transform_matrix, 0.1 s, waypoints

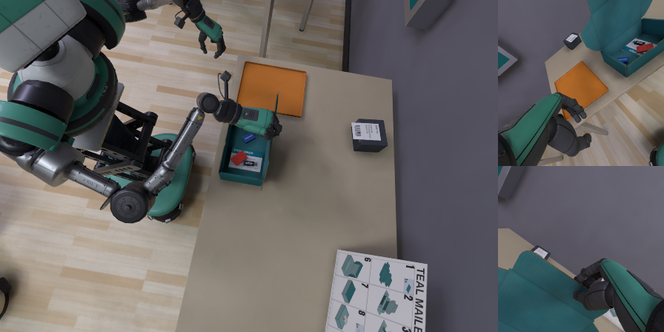R 646 -27 1069, 46 1 -89, 89 0 46, 0, tips 16 42 124, 29 53 125, 6 54 125, -10 40 59, -21 40 54. L 370 332 955, -11 -6 -99, -99 6 11, 28, tips 15 -25 124, 23 -68 125, 6 -68 125, -10 -41 66, -21 -39 59. Base. Camera 600 -392 1756, 0 33 -94, 99 16 5
right matrix: -0.003 0.888 0.460 0.646 1.000 0.001 0.005 -0.027 0.005 0.460 -0.888 1.069; gripper: 0.000; thumb: 0.016 0.042 0.124; index: 0.029 0.053 0.125; middle: 0.006 0.054 0.125; ring: -0.010 0.040 0.059; little: -0.021 0.040 0.054
left matrix: -0.049 -0.992 -0.113 0.370 -0.997 0.056 -0.061 0.332 0.067 0.110 -0.992 0.955; gripper: 0.028; thumb: 0.015 -0.025 0.124; index: 0.023 -0.068 0.125; middle: 0.006 -0.068 0.125; ring: -0.010 -0.041 0.066; little: -0.021 -0.039 0.059
base: 0.000 0.000 0.000

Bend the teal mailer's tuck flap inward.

right matrix: -0.006 0.673 0.740 0.625 1.000 -0.001 0.009 -0.027 0.007 0.740 -0.673 1.044; thumb: 0.019 0.075 0.107; index: 0.020 0.039 0.119; middle: 0.005 0.036 0.115; ring: -0.010 0.041 0.058; little: -0.021 0.040 0.052
left matrix: -0.049 -0.992 -0.114 0.371 -0.997 0.056 -0.061 0.333 0.067 0.111 -0.992 0.956; ring: -0.010 -0.041 0.065
